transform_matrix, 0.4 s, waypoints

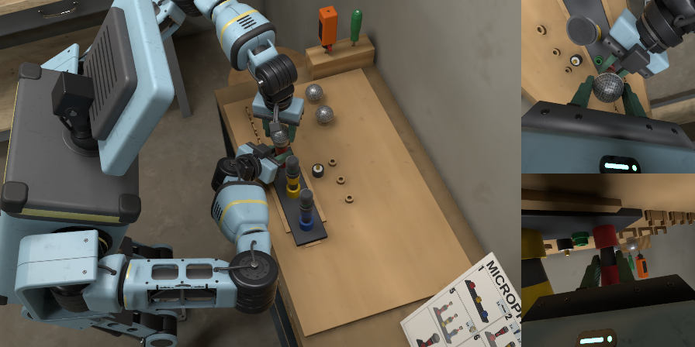R 509 132 76, 68 57 -46, -65 76 -1, 28. L 505 118 170, 0 0 -100, -90 43 0, 50. Base. Camera 414 -749 1291, 2 56 -83, 99 -13 -6
right matrix: -0.342 -0.646 0.683 0.509 -0.303 0.763 0.571 0.132 -0.890 -0.012 -0.456 0.076; gripper: 0.028
left matrix: -0.433 -0.902 0.004 0.505 -0.902 0.433 0.000 0.118 -0.002 -0.004 -1.000 0.170; gripper: 0.050
base: 0.000 0.000 0.000

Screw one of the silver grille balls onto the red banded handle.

right matrix: -0.344 -0.644 0.684 0.510 -0.301 0.765 0.569 0.131 -0.889 -0.010 -0.457 0.075; gripper: 0.000
left matrix: -0.433 -0.902 0.004 0.506 -0.902 0.433 0.001 0.118 -0.003 -0.003 -1.000 0.162; gripper: 0.040
